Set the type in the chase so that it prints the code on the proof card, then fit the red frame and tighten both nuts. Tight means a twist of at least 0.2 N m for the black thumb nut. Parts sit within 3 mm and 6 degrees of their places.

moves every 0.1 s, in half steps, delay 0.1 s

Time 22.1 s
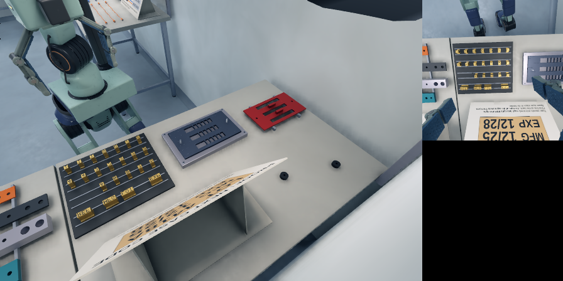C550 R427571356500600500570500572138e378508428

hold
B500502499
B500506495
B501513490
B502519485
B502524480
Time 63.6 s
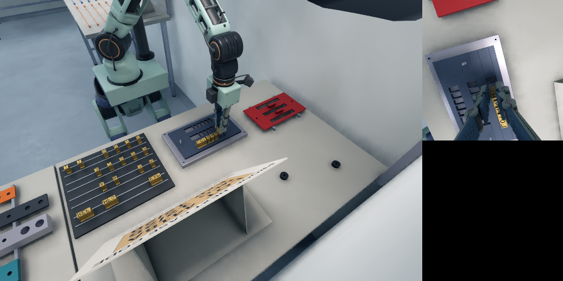C550 R508638386500600500553500415014e463527449

R498522500
R500518500
R500512500
R500510502
R500508502
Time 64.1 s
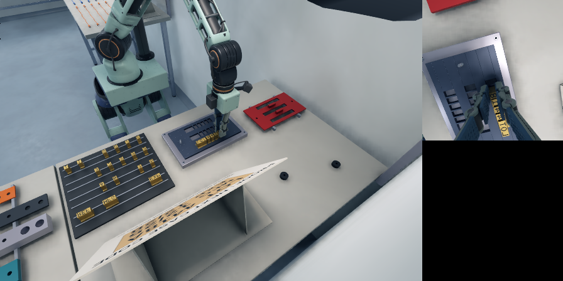C550 R508643386500600500553500415014e465529448

R500504500500500500514
R500502500
hold
hold
R500496500
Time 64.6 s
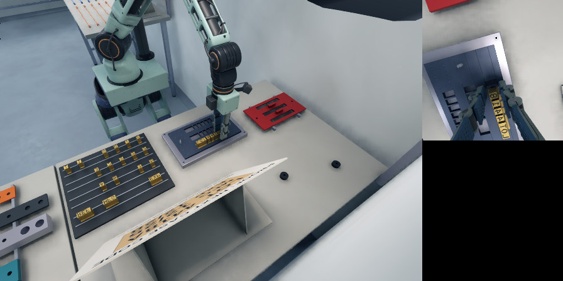C550 R508644386500600500553500415028e465529448

R498480500
R494464496
R477464487
R456474475e478484497
R433488460
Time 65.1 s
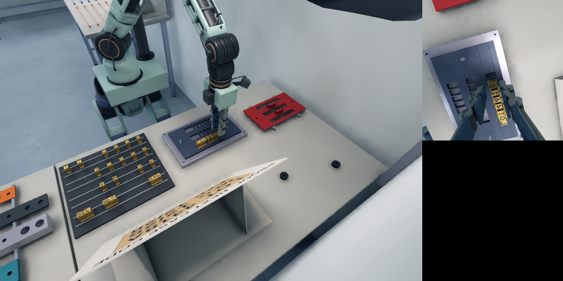C550 R504638384500600500553500415028e462527448

R415496449
R404500444
R402502444
R402502444
R402500442
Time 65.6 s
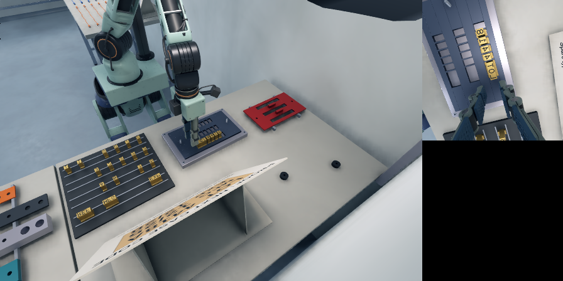C550 R480637370501600500553500415028e454522442

R402500444
R400502442
R402502444e488506461
R400502442
R402502444
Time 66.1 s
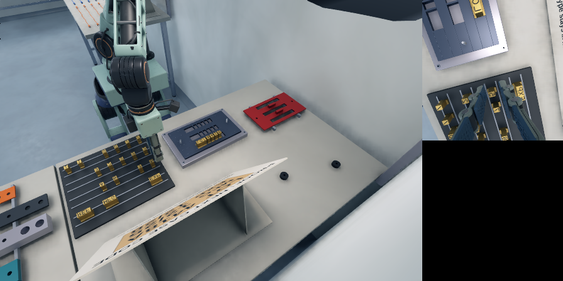C550 R453637355501600500553500415028e448522431

R402500442
R404502444
R408502446
R421504455
R434508464
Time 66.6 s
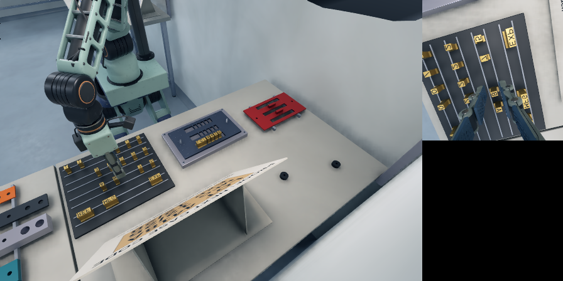C550 R427638340501600500553500415028e442525417

R456514475
R475518484
R490512493
hold
hold
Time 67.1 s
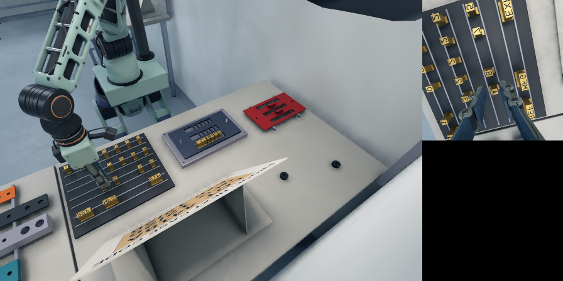C550 R419641335501600500553500415028e439528409

hold
R496512496
R494522492
R496526492
R498522498
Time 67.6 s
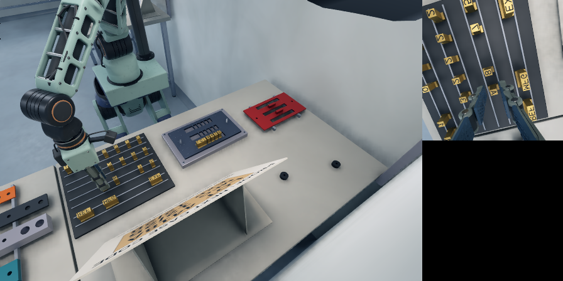C550 R418644334500600500553500415028e439530408

R500516502
R500508500
hold
hold
R500500500500500500484
hold
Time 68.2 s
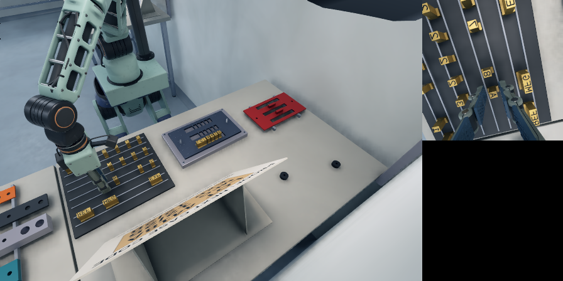C550 R418647334500600500553500415028e439531406

hold
hold
R500494500500500500496
R500474500
R502452502
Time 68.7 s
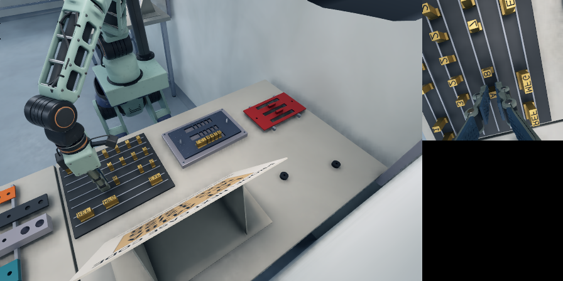C550 R418647334500600500553500415014e439531406

R512444507e504480530
R527450514
R550464527
R569476540
R585490551
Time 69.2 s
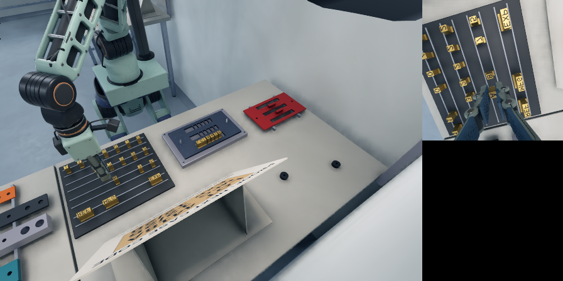C550 R424634337500600500553500415013e440525415

R592498554
R594500554
R596500556
R598500556
R596500554
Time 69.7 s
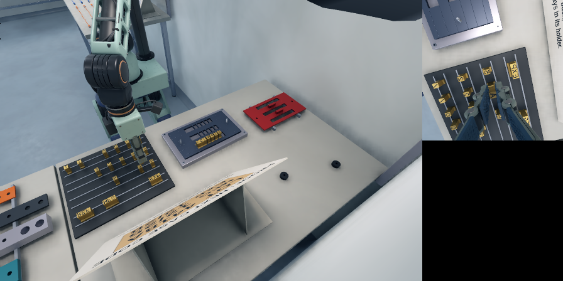C550 R448633352500600500553500415013e445521429

R596500556e523500543
R594500556
R596500556
R596500556
R594500554
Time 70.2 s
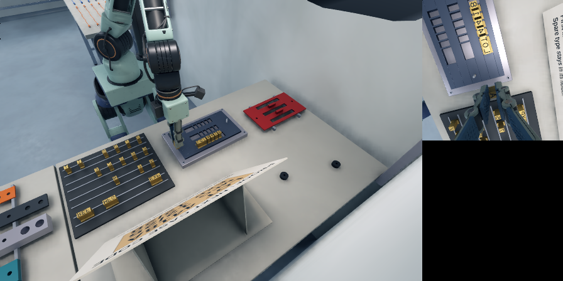C550 R475633367500600500553500415013e451521440

R596500554
R594500554
R589500553
R577502545
R562504536
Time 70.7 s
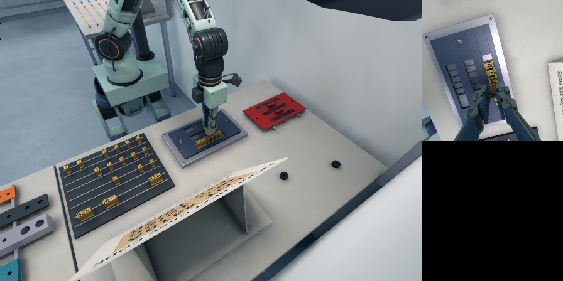C550 R500633381499600500553500415013e458524447

R544508525500500498500
R527510516
R512508507
hold
R500500500
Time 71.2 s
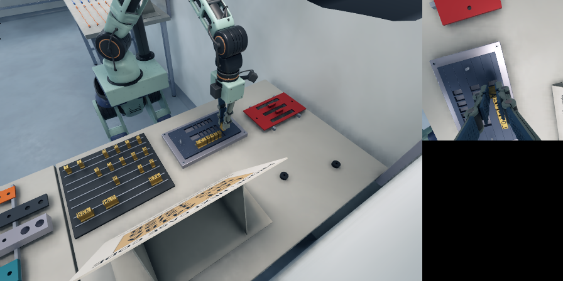C550 R511635387500600500553500415013e462527450

hold
R500500500e506504506
R500510500
R502522502
R500526500
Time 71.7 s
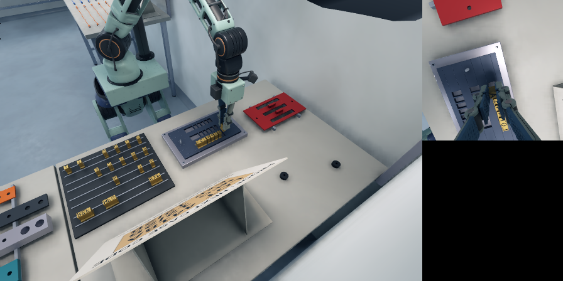C550 R511637388500600500553500415013e463528451

R500526500
R498522502
R500518502
R500512500
R500510500
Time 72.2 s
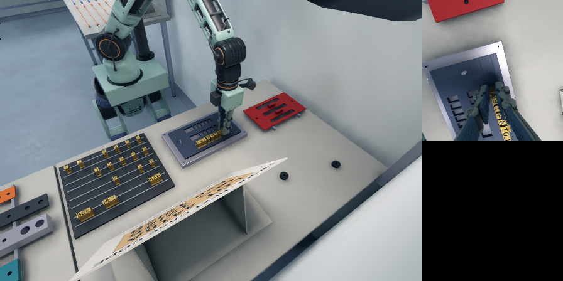C550 R511643388500600500553500415013e466530450

R500508500
R500504500500500500515
R500502500
hold
hold
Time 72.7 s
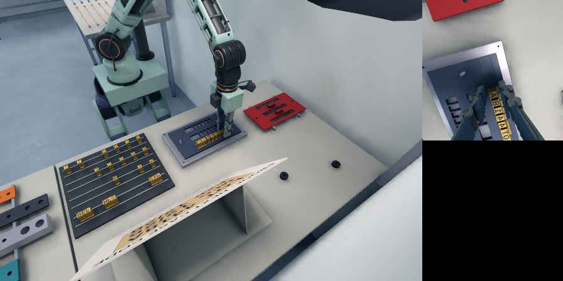C550 R511644388500600500553500415029e466530449

R500496500
R500480500
R496464496
R483464487
R468474474
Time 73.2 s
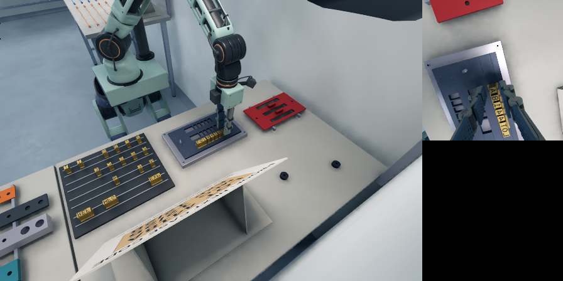C550 R510639387500600500553500415029e464529450

R445486457
R430494444
R420500435
R418502433
R414502431
